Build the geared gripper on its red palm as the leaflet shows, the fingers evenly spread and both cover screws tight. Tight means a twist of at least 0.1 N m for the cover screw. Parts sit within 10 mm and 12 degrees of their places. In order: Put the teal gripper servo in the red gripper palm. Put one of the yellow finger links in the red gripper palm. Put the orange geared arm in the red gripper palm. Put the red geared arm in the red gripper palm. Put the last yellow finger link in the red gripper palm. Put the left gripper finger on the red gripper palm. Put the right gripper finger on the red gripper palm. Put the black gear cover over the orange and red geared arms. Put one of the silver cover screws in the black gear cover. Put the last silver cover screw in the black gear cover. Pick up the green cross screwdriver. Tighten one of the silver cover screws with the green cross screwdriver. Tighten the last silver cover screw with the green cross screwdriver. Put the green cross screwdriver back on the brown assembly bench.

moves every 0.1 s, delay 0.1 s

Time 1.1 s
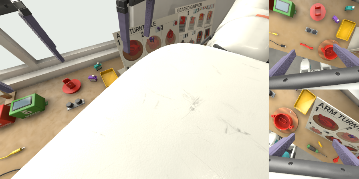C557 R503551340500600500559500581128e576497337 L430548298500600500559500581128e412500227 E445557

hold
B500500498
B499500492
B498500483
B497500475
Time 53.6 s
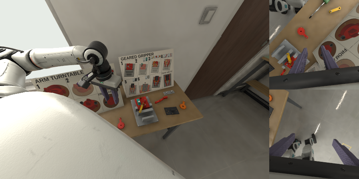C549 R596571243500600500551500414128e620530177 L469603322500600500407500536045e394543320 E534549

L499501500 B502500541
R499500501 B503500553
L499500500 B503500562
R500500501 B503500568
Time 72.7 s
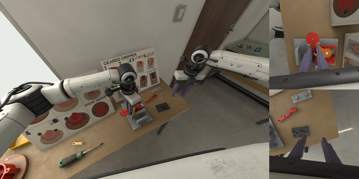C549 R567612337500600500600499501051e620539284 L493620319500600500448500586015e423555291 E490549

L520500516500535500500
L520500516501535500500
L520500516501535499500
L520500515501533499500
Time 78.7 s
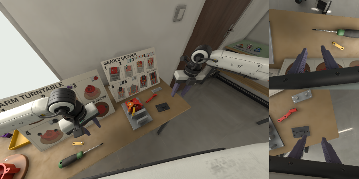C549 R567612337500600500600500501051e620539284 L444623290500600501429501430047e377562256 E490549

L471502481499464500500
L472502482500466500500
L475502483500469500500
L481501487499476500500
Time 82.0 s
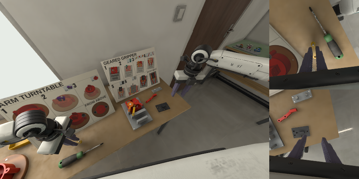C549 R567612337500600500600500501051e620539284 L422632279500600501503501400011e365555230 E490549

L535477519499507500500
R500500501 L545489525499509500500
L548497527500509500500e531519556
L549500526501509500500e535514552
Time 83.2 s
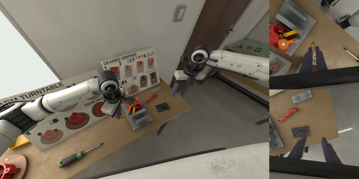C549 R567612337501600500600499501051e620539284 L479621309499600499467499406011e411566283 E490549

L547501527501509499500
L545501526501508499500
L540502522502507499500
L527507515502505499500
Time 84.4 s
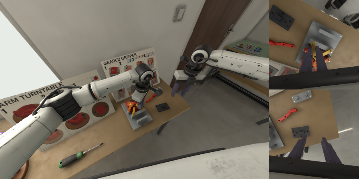C549 R567612337500600500600500501051e620539284 L508625325500600500450500413011e442562291 E490549

L500506500
L500503500
hold
hold
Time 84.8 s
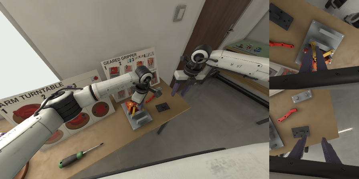C549 R567612337500600500600500501051e620539284 L508627325500600500450500413011e442563290 E490549

L500505500
L500510500
L500508500
hold
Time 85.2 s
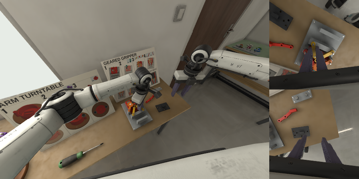C549 R567612337500600500600500501051e620539284 L508630325500600500450500413011e442564290 E490549

hold
L500500500
L500500500500499500514
L500500500500499500505
hold
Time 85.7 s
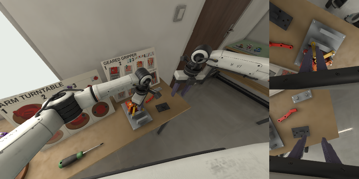C549 R567612337500600500600500501051e620539284 L508630325500600500451500413011e442564290 E490549

hold
hold
hold
hold
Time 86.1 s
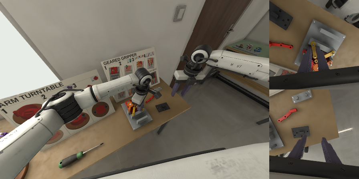C549 R567612337500600500600500501051e620539284 L508630325500600500451500413016e442564290 E490549

hold
L500488500
L498477499
L486474493500498500500
L472476485500496500500
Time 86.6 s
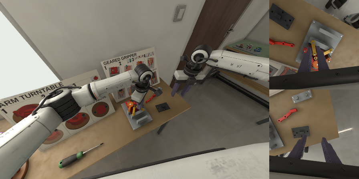C549 R567612337500600500600500501051e620539284 L507623324500600500451500413016e441562291 E490549

L460485478500495500500
L453494474499493500500
L450499472499492500500e446500486
L450500471499493500500e446494483
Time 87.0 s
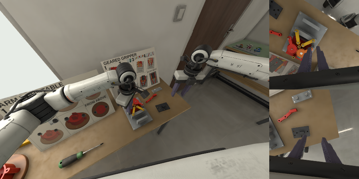C549 R567612337500600500600500501051e620539284 L489618315501600501459501409016e423563288 E490549

L450499471499493500500
L450499471498492500500
L449499471498492501500
R499501500500501500496 L449499471499493501500
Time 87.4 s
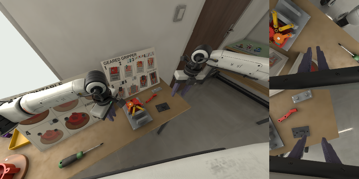C549 R567612337500600500600500501051e620539284 L467617303501600501470501405016e399562279 E490549

R490503503500507500500 L450500471499493501500
R479506506500513500500 L450499472499492500500
R472509508500518500506 L449499472499492500500
R469511509500521500500e479503521 L450499472499493501500
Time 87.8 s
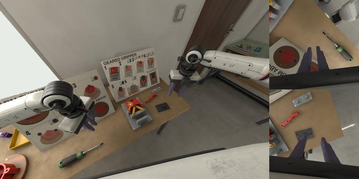C549 R560614339500600500599500487047e617540288 L444616290501600501481501402016e379559260 E490549

R468511509500522500500e477503521 L450499471499493501500
R468510510500522500500e477505519 L450499472499493500500
R468511509500522500500 L451499472499493500500
R467511509501523501500 L451498472499493500500
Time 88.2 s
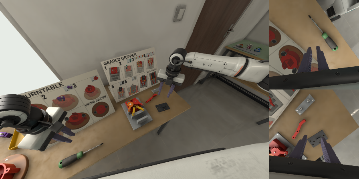C549 R546619344501600499589499454047e607542297 L422616278501600501492501400016e365550233 E490549

R467511510501523501500 L450498472499492500500
R469510510500521500500 L450498472500492501500
R473509508500518500500 L450499472500493501500
R479507506501514500500 L450499472499493500500e515469451
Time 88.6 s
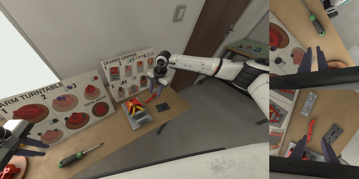C549 R534623347500600499571499430047e594546305 L402615268500600500502500400016e363533205 E490549

R489503503501508501500 L450498472499493500500
R496501501 L450498472500493500500
L451499471500492501500
L451499472500492501500
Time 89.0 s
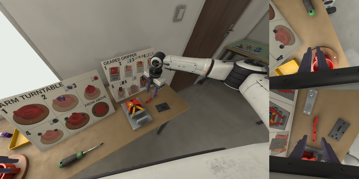C549 R528625349500600500561500421047e589547307 L380615255501600500513500401016e370520186 E490549

L450501473500493500500e512493483
L450503473500494500531e508498489
L451506473499495501500e505499492
L451508472499495501500e501503497
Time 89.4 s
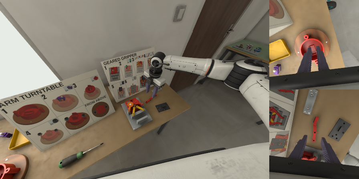C549 R528625349500600500561500421047e589547307 L354615242501600500525500403017e376516178 E490549

L451509473500495501500
L451510473500495501500
L451511473500495501500
L452511474500495501500
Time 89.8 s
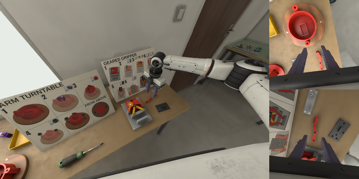C549 R528625349500600500561500421047e589547307 L332620230501600500533500405047e375518178 E490549

L454511475499495501500e489517512
L458510477499496501500
L468507483500497501500
L478504488500498501500
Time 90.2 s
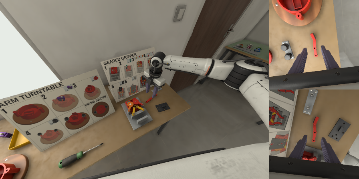C549 R528625349500600500561500421047e590547307 L313624219501600500539500408047e371524183 E490549

L489502494
hold
hold
hold
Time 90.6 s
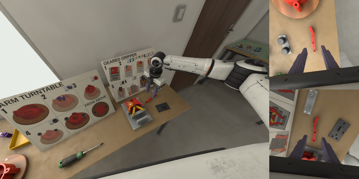C549 R528625349500600500561500421047e589547307 L309625217500600500540500408047e369526186 E490549

R498512497500500499482
R496524495500499499500
R496531495
R497531497
